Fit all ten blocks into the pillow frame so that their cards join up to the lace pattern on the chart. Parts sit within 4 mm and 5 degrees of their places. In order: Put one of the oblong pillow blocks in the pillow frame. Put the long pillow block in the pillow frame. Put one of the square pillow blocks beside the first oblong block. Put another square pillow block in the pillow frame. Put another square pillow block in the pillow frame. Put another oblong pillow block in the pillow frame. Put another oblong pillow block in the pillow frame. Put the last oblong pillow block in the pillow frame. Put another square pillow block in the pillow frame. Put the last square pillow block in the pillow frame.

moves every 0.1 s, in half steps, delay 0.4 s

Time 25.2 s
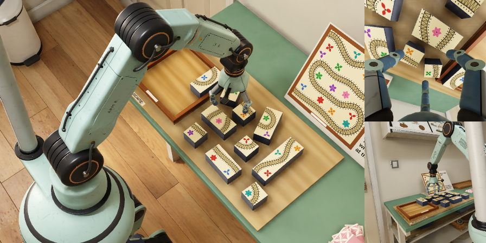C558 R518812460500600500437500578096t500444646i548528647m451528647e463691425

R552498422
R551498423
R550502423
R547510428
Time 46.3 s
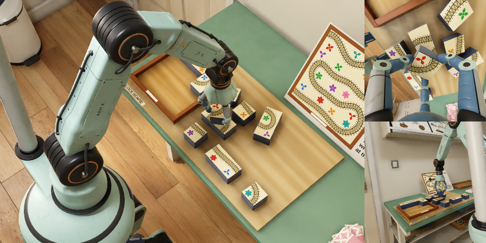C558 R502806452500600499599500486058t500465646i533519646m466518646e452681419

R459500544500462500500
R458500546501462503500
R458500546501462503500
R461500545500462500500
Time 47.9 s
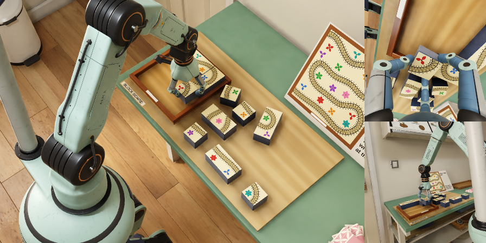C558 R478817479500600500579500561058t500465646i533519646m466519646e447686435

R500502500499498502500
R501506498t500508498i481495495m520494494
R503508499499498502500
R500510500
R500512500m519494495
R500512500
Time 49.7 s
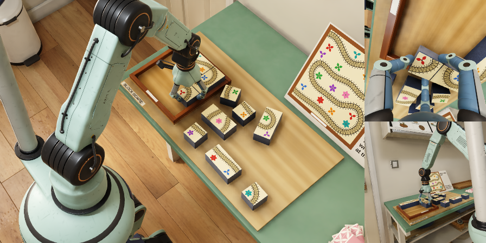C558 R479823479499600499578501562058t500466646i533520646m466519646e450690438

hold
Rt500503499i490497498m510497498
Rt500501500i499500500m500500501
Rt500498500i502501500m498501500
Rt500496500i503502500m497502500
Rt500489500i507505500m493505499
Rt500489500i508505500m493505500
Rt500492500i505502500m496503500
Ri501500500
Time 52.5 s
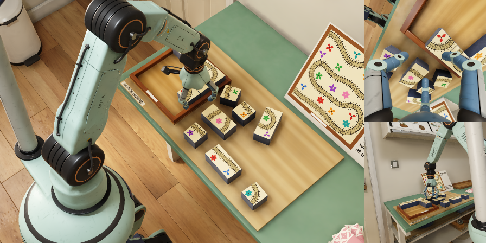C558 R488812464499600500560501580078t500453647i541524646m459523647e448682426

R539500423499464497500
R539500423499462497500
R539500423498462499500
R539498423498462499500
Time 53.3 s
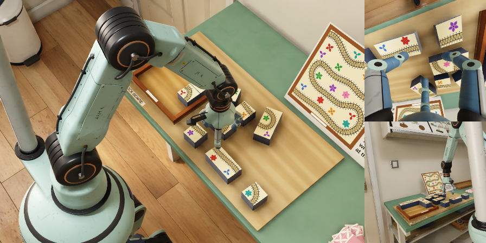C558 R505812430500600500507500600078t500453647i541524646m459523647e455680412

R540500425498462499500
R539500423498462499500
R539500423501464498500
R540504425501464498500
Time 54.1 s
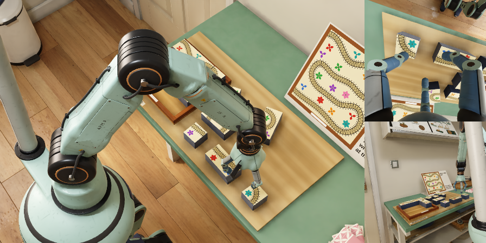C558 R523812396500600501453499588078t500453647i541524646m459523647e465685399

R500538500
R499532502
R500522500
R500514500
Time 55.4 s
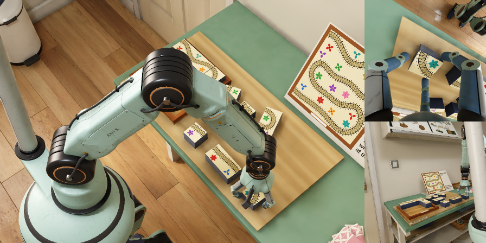C558 R527825389500600500442500581064t500461647i535520647m465520647e475693395

Rt500515495i479489493m521489493
Rt500515495i478489492m522489492
Rt500511496i478491492
Ri477492493m522493493
Rm523493493
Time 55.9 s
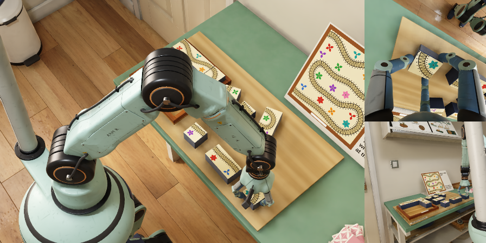C558 R527825389500600500442500581059t500465647i534519647m466518647e475693395

Rt500508497i477493493m523494493
hold
R500498500
R500494500i477494493m523495492
R498486499
R498474499i477495493m523496493
R500466500t500507498
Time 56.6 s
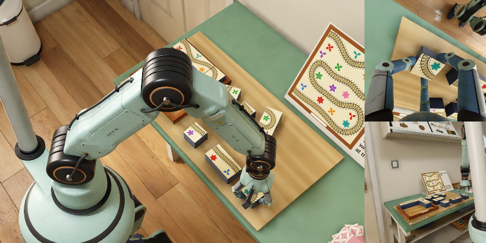C558 R527825389500600500442500581053t500471645i533517646m467516646e475693395

R500458500i477495493
R500452500
R499448502t500506498i476495493
R490452513502506501500
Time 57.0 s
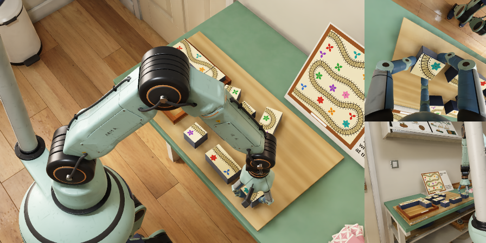C558 R527820389500600500442500581053t500471645i533517646m467517646e472690396

R476462534502518501500i476496493m523496493
R465476551500526500500t500505499
R454490562499532502500
R450500567501536503500t500504499m524496493
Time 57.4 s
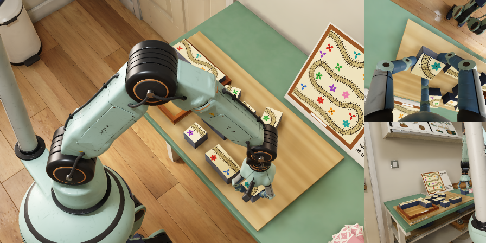C558 R527810389500600500442500582053t500471645i533518646m468517646e465684396

R450502568502536501500
R450500568502536501500
R450498567502536501500i476496493m524497493
R450500567502536501500t500503499
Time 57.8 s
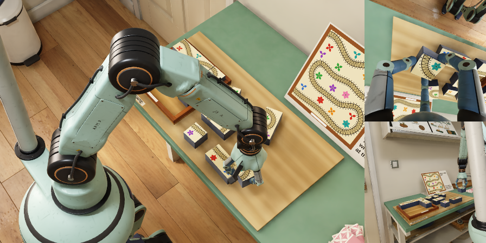C558 R518806400500600500460500592053t500471645i533518646m467518646e457680401

R450500567502536501500
R450500567504536501500i475496492
R449500566504536501500
R449500566502536501500
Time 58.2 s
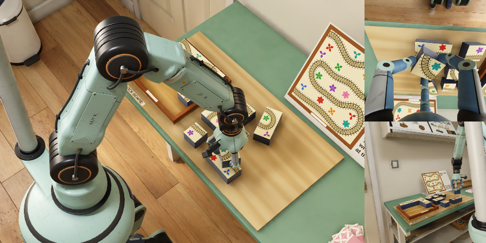C558 R507806415500600501487500599053t500471645i533518646m467518646e450677406

R450500568502536501500
R450500567502534501500m525497492
R450500567503534499500
R448500568503536499500
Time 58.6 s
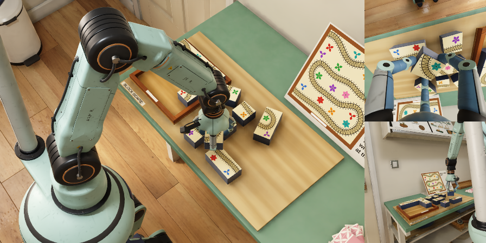C558 R497806428500600502511498599053t500471645i533519646m467518646e446675409

R449498566502536501500
R450498568504536501500
R452500569504536501500
R450502567502536501500t500502499
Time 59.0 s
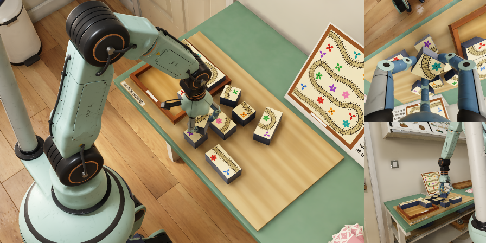C558 R484806445502600502540498592053t500471645i533519646m467518646e440674414

R451506565502536501500
R460518553502530501500
R477534532502518501500m524496492
R490540513
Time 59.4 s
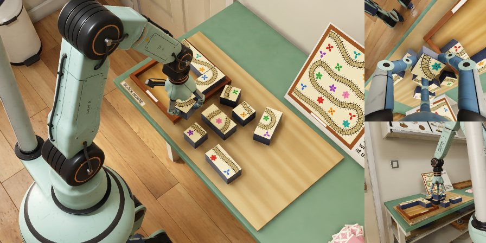C558 R473806459503600502564497577053t500471645i533519646m467518646e437674418

R499536504
R500528500
R500518500
R500510500t500502500
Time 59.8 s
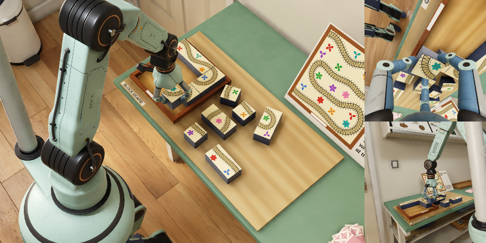C558 R466811469503600502577496564054t500471645i533519646m467518646e438678426

hold
hold
hold
R502500501
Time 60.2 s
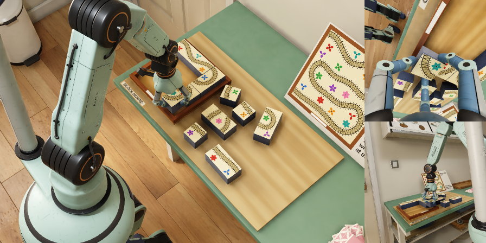C558 R466816469503600502577496564054t500471645i533519646m467518646e440680428

R504502501
R505504504500502500500
R503506503
R502506501
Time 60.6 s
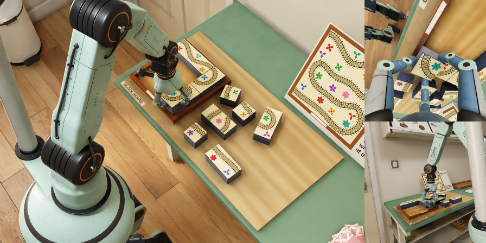C558 R466817469503600502576496564054t500471646i533519646m467518646e440680429

R500508500
R500510500
R500510500
R500510500
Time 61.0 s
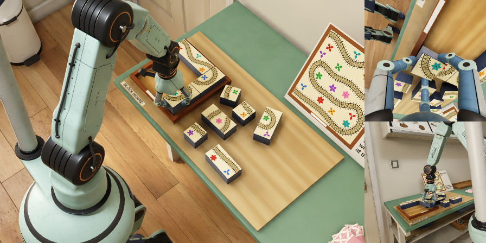C558 R466818470503600502577496564054t500471646i533519646m467518646e441680429

R500510500
R500510500
R500508500
R500508500
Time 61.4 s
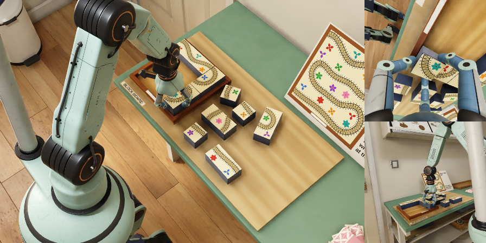C558 R466820470503600502577496564054t500471646i533519646m467518646e442682431

R500508500
R501506498
hold
R501502498
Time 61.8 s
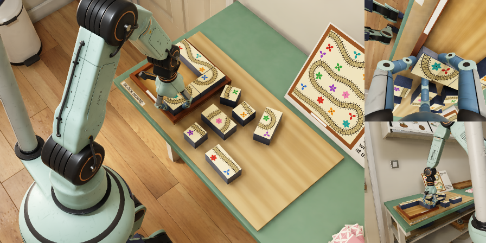C558 R466822470503600502577496564054t500471646i533519646m467518646e443683432

R501504498
hold
hold
Rt500501500i483494495m519497495
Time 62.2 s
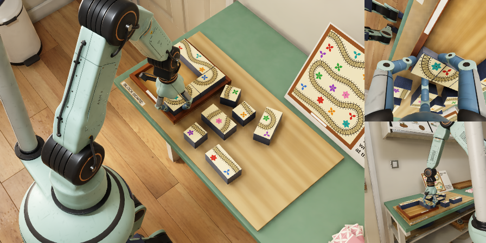C558 R467823469503600503577496564054t500471646i533519646m467518646e444683433

Ri493499499m507499499
Rt500499500i501501500m499500500
Rt500497500i502502500m497502500
Rt500494500i504503500m496503500
Rt500484501i510507500m490507500
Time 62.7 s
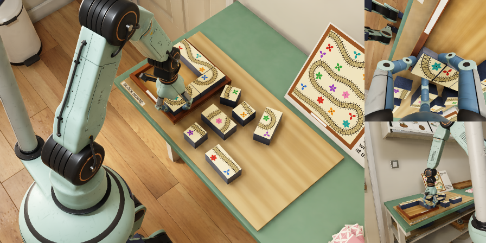C558 R467823469503600503577496564054t500471646i534518646m467518646e444684433

hold
Ri503503500m496502500
Rt500496500i498499500
Rt500498500m502499500
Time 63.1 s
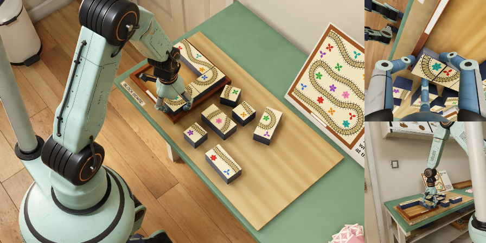C558 R467823469503600502577496564066t500464646i538521646m463521646e444684433

Ri498499500
hold
hold
R500496500
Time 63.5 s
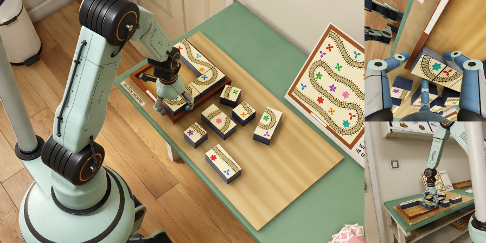C558 R467823469503600502577496564079t500454647i542524646m458524646e444684433

R500490500
R498482499
R500474500
R502464501
R504460500500496500500t500501500i499499500m501500500
R516466498500486500500t500505500i494497500m506497500
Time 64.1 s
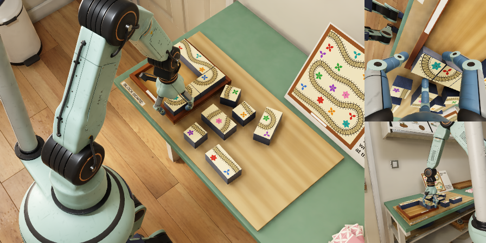C558 R467822469503600502577496564078t500453647i541524646m459524646e443683432

R529476496500476500500t500501500i499500500m501500500
R541488494499468502500
R545496494499466502500i502501500m498501500
R546500492498466499500
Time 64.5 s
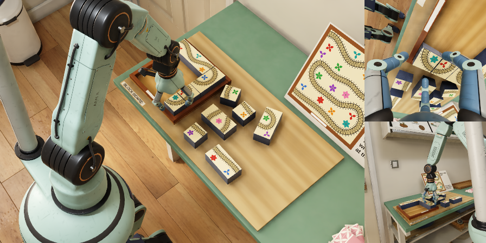C558 R467814469503600503575496566078t500453647i541523647m459524646e440679426

R543500493498464499500
R545500494500464500500
R545500494500464500500
R545500494498464499500
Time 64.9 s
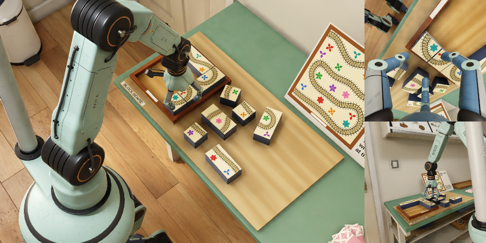C558 R476812468502600503558497582075t500455647i539523647m460523646e443679425

R545500494498464499500
R545500494498464499500
R545500494498464499500
R545500494500464500500
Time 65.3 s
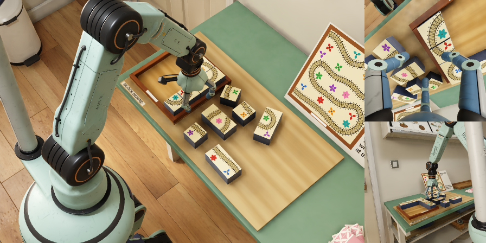C558 R486812467500600503533497594076t500454647i540523647m460523646e448682426

R546502492500464500500
R545500494498466499500
R545500496499466497500
R545500494499464497500
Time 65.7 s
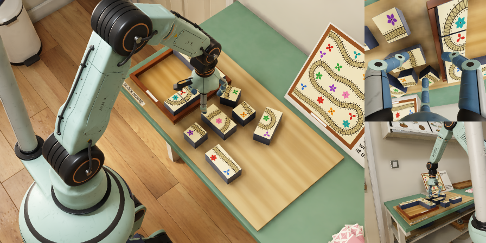C558 R496811465500600502506498600076t500454647i540523647m460523646e453685426

R545500494498464499500
R545502494500464500500
R547502495500464500500
R543502493498466499500
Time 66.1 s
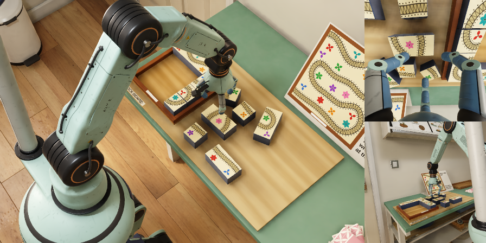C558 R505812464499600501482499598076t500454647i540523647m460523646e456687426

R542502493499466497500
R536516495499470497500
R527530498501478498500
R515540500500488500500
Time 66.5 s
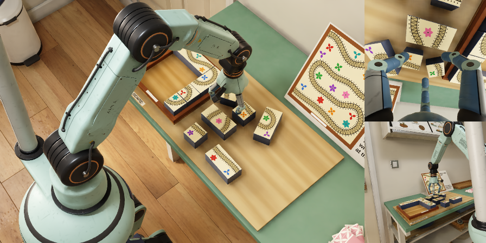C558 R516812463499600500453499588076t500454647i540523647m460523646e463692427

R504542500
R503536499
R501528498
R500518500
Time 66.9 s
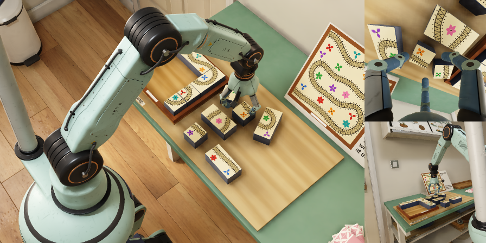C558 R523815462500600500437500578076t500454647i540523647m460523646e467696428

R500512500
R500506500
hold
hold
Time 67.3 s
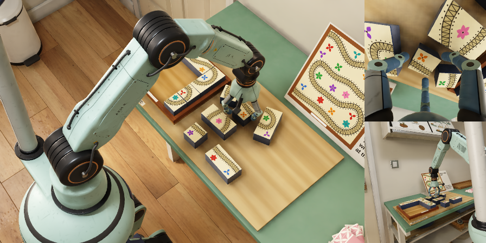C558 R524824462500600500436500577076t500454647i540523647m460523646e471701430

Rt500506500i495497500m505497500
Rt500512500i490494500m510494500
Rt500512500i490494500m510494500
Rt500511500i490494500m510494500
Rt500503499i494497499m505497499
